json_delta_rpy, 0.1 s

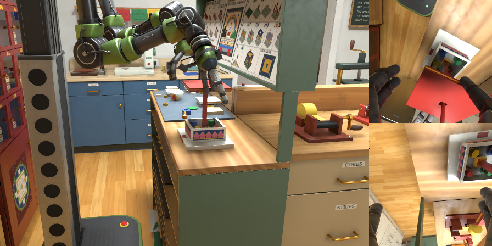R 470 -434 1066, 32 -2 -95, 1 100 -1, 126, tips 0 -87 138, 12 85 140, -12 85 140. L 419 -207 1083, -8 -32 -95, 93 31 -18, 100, tips 0 59 145, 12 -58 146, -12 -58 147. Base. Camera 202 -1360 1277, 17 94 -30, 98 -18 1

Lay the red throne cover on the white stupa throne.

{"right": {"position": {"x": -0.6, "y": 0.7, "z": -12.2}}, "left": {"position": {"x": 0.0, "y": -0.1, "z": -13.1}, "grip": 0.67}}
